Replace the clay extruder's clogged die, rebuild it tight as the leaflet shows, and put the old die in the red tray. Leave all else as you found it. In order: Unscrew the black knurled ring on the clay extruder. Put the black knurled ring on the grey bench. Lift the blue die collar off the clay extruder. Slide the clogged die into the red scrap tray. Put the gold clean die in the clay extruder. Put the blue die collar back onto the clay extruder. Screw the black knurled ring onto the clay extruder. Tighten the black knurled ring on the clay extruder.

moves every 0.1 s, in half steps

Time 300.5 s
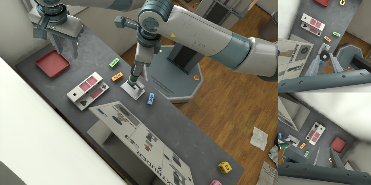C566 R462641333500600499405500530044e530601379 L526644326500600500512500599042e607575303

L504500499500498500511
hold
hold
hold
L502502502
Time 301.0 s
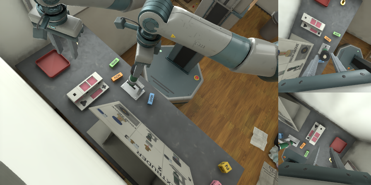C566 R462641333500600499405500530044e530601379 L526644326500600500511500599053e607575303

L504506501
L504514501
L504520499
L502524500
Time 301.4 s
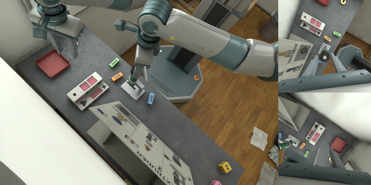C566 R462641333500600499405500530044e530601379 L526647326500600500511500599053e608576303

L502524500
L502520502
L504514501
hold
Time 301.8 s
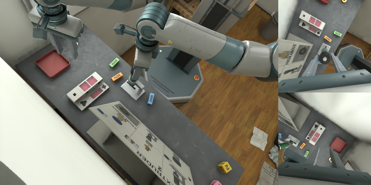C566 R462641333500600499405500530044e529601379 L526650326500600500511500599053e608578304

hold
hold
hold
L503498504500500502460
L505498503500500502460
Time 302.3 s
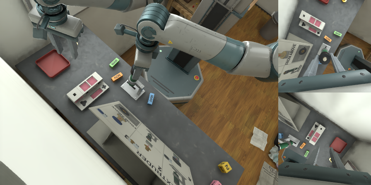C566 R462641333500600499405500530044e530601379 L526651326500600500511500599048e608579304

L504498501500500500460e498496500
L504498501500500500490e496490499
L504498501500498500490e496494501
L504496501500486500490
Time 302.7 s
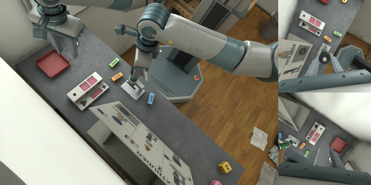C566 R462641333500600499405500530044e530601379 L526651326500600500511500599042e608578304

L504496501500472500500
L504496501500456500500
L502494502500442500500
L502494502500440500500
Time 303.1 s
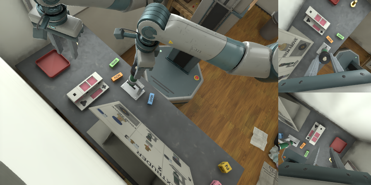C566 R462641333500600499405500530044e530601379 L526651326500600500488500599044e608579304

L500494502500446500500
L502494502500456500500
L502492502500460500500
L502492502500456502500
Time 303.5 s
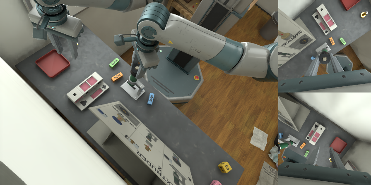C566 R462641333500600499405500530044e530601379 L526650326500600500463500593043e608581305

L502490502500450502500
L502488502498442502500
L502490500500438500500e497504505
L504494501500440500500
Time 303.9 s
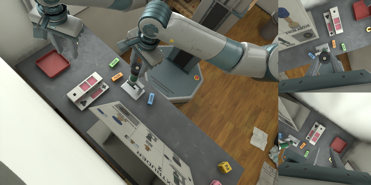C566 R463641333500600499405500530044e530601379 L526649326499600500438500579042e609583306

L502492500500442500500
L502492502500450500500
L504494501500462500500
L504496501500478500500
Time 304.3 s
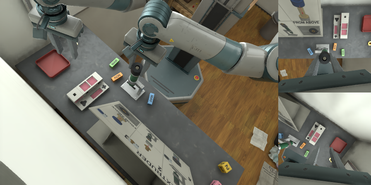C566 R462641333500600499405500530044e529601379 L526648326500600500416500555042e609584307

hold
hold
hold
L502496500500492500500
L502494500500484500500
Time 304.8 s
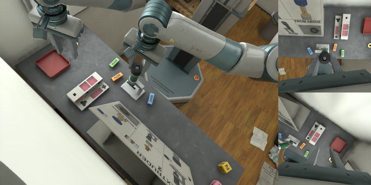C566 R462641333500600499405500530044e529601379 L526648326500600500415500552042e609584307

L502492502500470500500
L504492501500462500500
L504492501500454500500
L504490499500452500500
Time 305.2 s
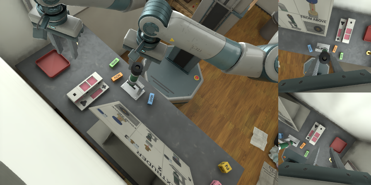C566 R462641333500600499405500530044e529601379 L526647326500600500406500534042e609585308

L502490502500452500500
L502488502498452500500
L502490502498452500500
L502490502500452500500e497502507
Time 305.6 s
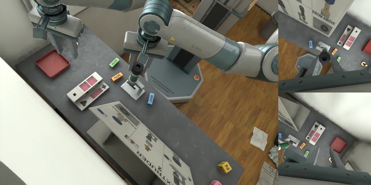C566 R462641333500600499405500530044e529601379 L526646326500600499401500510042e609587309

L502490502500452500500
L502490502500454500500
L502492502500462500500
L504494501500470502500
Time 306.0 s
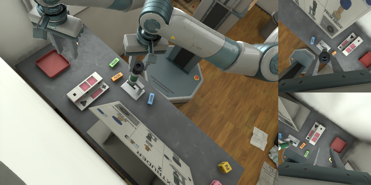C566 R462641333500600499405500530044e530601379 L526645326500600499402500482042e608588310

L504494499500482502500
L504496499
hold
hold
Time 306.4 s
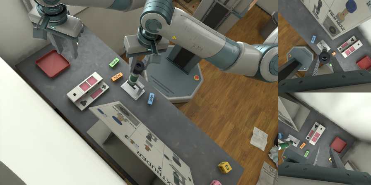C566 R462641333500600499405500530044e530601379 L526644326500600500404500472042e609589310

hold
L502494502
L504490501500498500500
L502480502500496500500
L502472502500494500500
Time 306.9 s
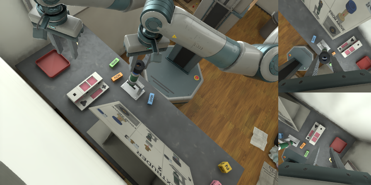C566 R462641333500600499405500530044e530601379 L526643326500600500404500471042e609589310

L504460499500492500500
L508454497500490500500e495468483
L522456484500488500500e509460464
L536468472500488500500e527458449
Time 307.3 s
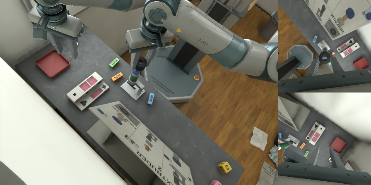C566 R462641333500600499405500530044e530601379 L527636325500600499406499465042e609585307

L554488455500486500500e547468440
L566504445502488500500e562488444
L573516438502488500500e571502449
L575520438502488500500
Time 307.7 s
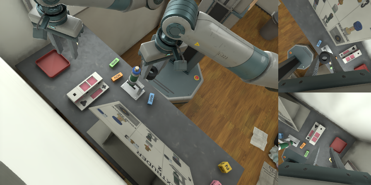C566 R462641333500600499405500530044e529601379 L537637316499600500409499459042e618581298

L576522440500488498500
L576524440500488498500
L574530440500488498500
L572538440500488500500
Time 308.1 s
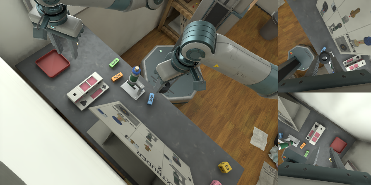C566 R462641333500600499405500530044e529601379 L549642306500600500412500452042e631585292

L566550445500488500500
L561558450500488500500
L552570460500486500500e556526493
L545578467498486500500
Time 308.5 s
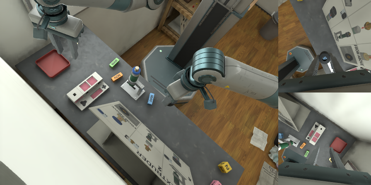C566 R463641333500600499405500530044e530601379 L559652297500600500416500446042e643589289

L542586471498488500500
L538588474498488500500
L533588477500488500500
L526586482500488500500e522546525
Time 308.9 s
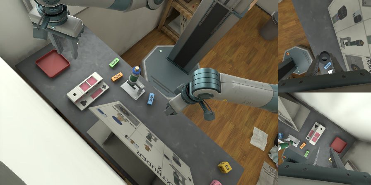C566 R463641333500600499405500530044e529601379 L565667293500600500420500440042e650595291

L518582487500488500500
L513576492498488500500
L507568495498488500500
L503558495498488500500
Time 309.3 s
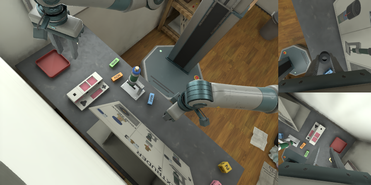C566 R463641333500600499405500530044e529601379 L567680291501600500424500434042e652602295

L502548500498490502500
L500536500498490502500
L502526502
L502516502500496500500
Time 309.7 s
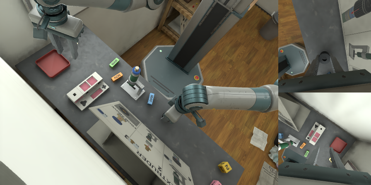C566 R463641333500600499405500530044e529601379 L567687290500600499428499431042e652605297

L500510500
L500508502
L500508502
L500506502
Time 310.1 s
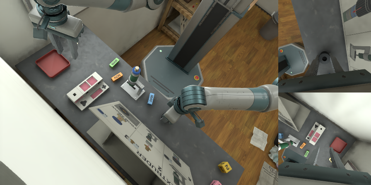C566 R463641333500600499405500530044e529601379 L567689290500600499428500430042e651606298

L500504502
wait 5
L500498502
hold
hold
L500500502
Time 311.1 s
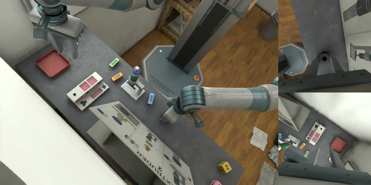C566 R463641333500600499405500530044e529601379 L567689290500600499428500430042e651606299

L500500502500500500516
hold
hold
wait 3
L502494500
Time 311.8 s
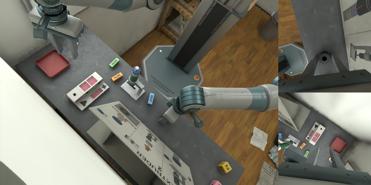C566 R463641333500600499405500530044e529601379 L567689290500600500428500430058e651606299

L502490500
L502482500500498500500
L502472500
L502460500e500482486
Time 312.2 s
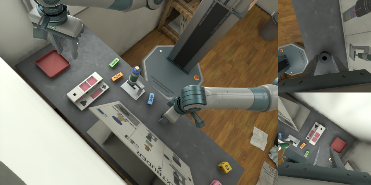C566 R463641333500600499405500530044e529601379 L567687290500600500429500430058e651606298

L500450502500498500500e502478484
L500440502
L499432506500496500500
L493422509
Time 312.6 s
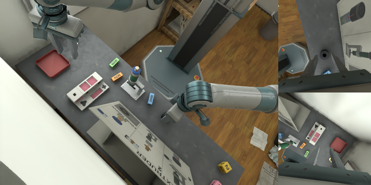C566 R463641333500600499405500530044e529601379 L567678290500600499430500429058e652602295

L488414512500496500497
L478410517500498500497
L469408525500498500500e462466488
L462406532e454464489
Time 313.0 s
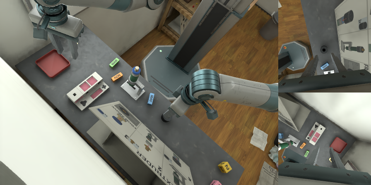C566 R463641333500600500405500530044e529601379 L563664293500600499431499428055e649598293

L461408536500498500500e448464494
L460412541e443468499
L454418543500496500497
L449426548
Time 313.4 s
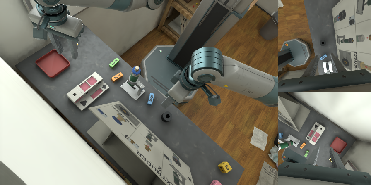C566 R463641333500600499405500530044e529601379 L556649299500600499432499427052e641593292

L441434554
L436446558502498498500
L432458561500498498497
L429470564500496500500
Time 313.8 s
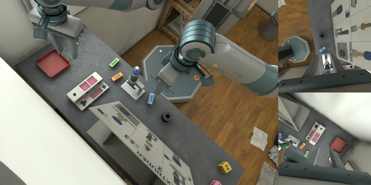C566 R463641333500600499405500530044e529601379 L546640308500600500433500426049e628589296

L429478564e421480538
L429482566
L433482565500498500497
L439492562
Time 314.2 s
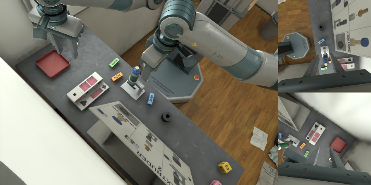C566 R462641333500600499405500530044e530601379 L533637319501600500434500425046e615586303

L445504553500498502500
L461522536500496502500
L479536521
L493540509
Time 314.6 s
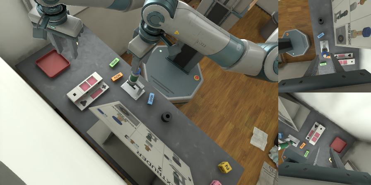C566 R462641333500600499405500530044e530601379 L526639326501600500435500424046e608586309

L501534504
L504524501
L502514502
hold
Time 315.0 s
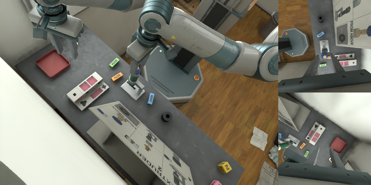C566 R462641333500600499405500530044e530601379 L525644326500600500436500423046e608589311

L502502502
hold
L504498499500498500500
L504498499
hold
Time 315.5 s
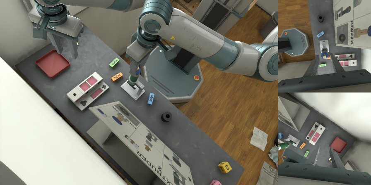C566 R462641333500600499405500530044e529601379 L525645326500600500436500423046e609589311

hold
hold
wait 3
L504500499500500500497
L504502499
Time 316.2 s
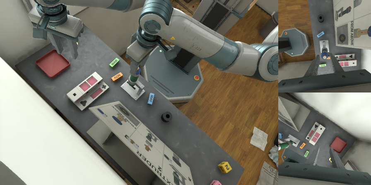C566 R462641333500600499405500530044e529601379 L525645326500600500436500423043e609589311

L504506499
L504510501500500500497
L504512501
L502514502
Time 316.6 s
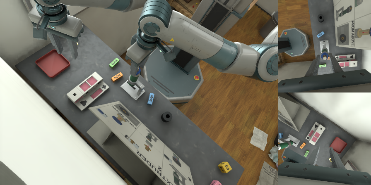C566 R462641333500600499405500530044e529601379 L526647326501600500436500423040e609590311

L502512500
L502508500
L502504500
L502500500498500502497
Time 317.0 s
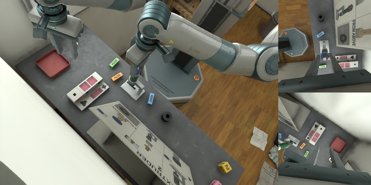C566 R462641333500600499405500530044e529601379 L525649326501600500436500423040e609591312

hold
L504498501500500500488
L504498501500500500500e497492496
hold
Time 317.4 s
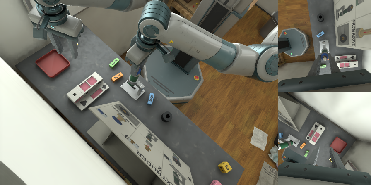C566 R462641333500600499405500530044e529601379 L526649326500600500436500423030e609591311

hold
L502498500500500500495
hold
hold
hold
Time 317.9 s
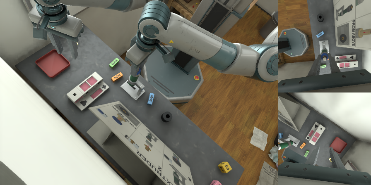C566 R462641333500600499405500530044e529601379 L525649326500600499436500423030e609590311

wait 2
L504496501
L505496503500502500500
L504492501500506500500
L502490502500512500500
L502486500500518500500
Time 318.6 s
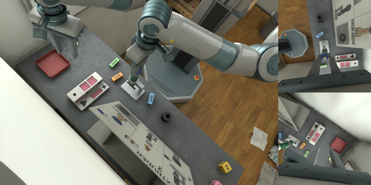C566 R462641333500600499405500530044e529601379 L526648326500600499433500426030e609590311

L502484502500522500500
L504484499500522500500
L504486499500518500500
L504490499500512500500
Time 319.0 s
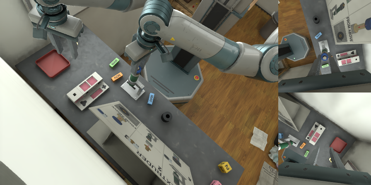C566 R462641333500600499405500530044e529601379 L526646326500600499425500434030e609588310

hold
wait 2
L502496502
L502494502
L503488504
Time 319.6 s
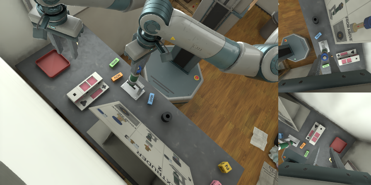C566 R462641333500600499405500530044e529601379 L526645326501600499424500435030e609588309

L503482504
L502476502
L504470501500502500500
L504464499500506500500
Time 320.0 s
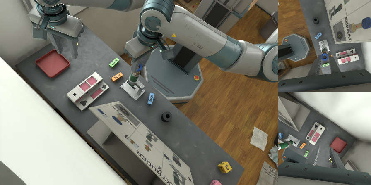C566 R462641333500600499405500530044e529601379 L526642326500600499424500435030e608586309

L507458495500512500500
L516458487500518500500
L527464478500526500500
L542478467500530500500
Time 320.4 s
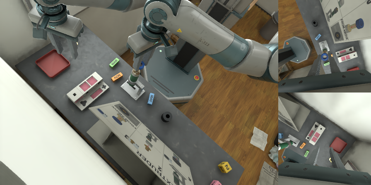C566 R462641333500600499405500530044e529601379 L527636325500600499419500441030e609583306

L550490460502534500500e544486455
L554498457502534500500e551478448
L554500457500534500500e550468446
L554502457500534500500e551474452
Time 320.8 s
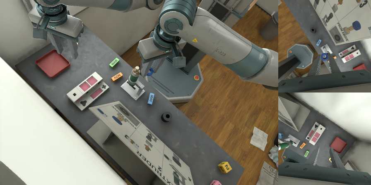C566 R462641333500600499405500530044e529601379 L535635317500600499408499460030e617580298

L554502459500534500500e550482458
L552502458502534500500
L552502458502536498500
L552502456500536498500
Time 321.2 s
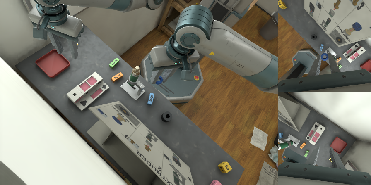C566 R462641333500600499405500530044e529601379 L543635311499600499403499477030e627578291

L550500458500536500500
L550500458500534500500
L550500458500534500500
L552500458500534500500
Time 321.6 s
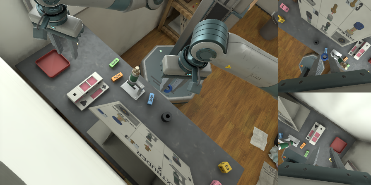C566 R463641333500600499405500530044e529601379 L552636303500600500400500500030e635577286

L552500460500534500500
L551500462500534500500
L547502464500534498500
L543502467500534498500
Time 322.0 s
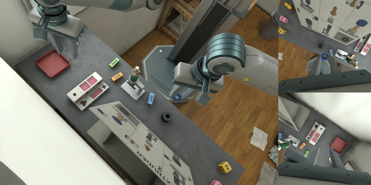C566 R463641333500600499405500530044e529601379 L561636296499600500402500520030e644576282

L540502470500534500500
L534500472500534500500e534482485
L531500477500534500500e528484488
L524500482500532500500
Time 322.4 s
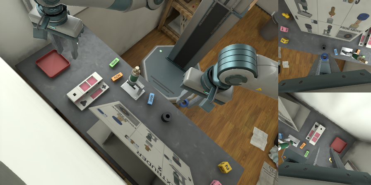C566 R463641333500600499405500530044e529601379 L566637291500600500408500539030e651573280

L520500487500528500500
L513500492500520500500
L509498495500514500500
hold
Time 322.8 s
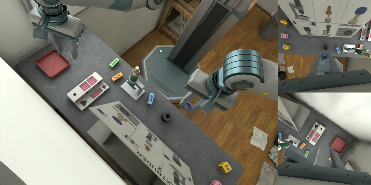C566 R463641333500600499405500530044e529601379 L569637289500600500414500551030e654572279

hold
hold
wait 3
L499498504
hold
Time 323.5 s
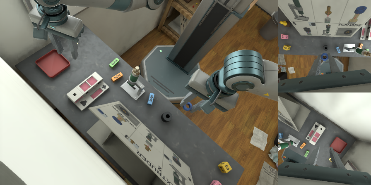C566 R463641333500600499405500530044e529601379 L569637289500600500415500552030e654572279

hold
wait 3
R500492498498502502500
R497484492497504505500e490496503
R491472483493506507500e485494506
